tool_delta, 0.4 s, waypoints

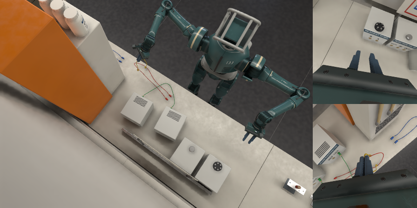R -204 1441 784, -46 86 -22, -42 0 91, 2. L 525 1447 177, -31 77 -56, -87 0 49, 28. Base. Camera 1711, -5 96 29, 100 5 0

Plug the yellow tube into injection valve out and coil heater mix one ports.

R529454454494505509498 L500500500
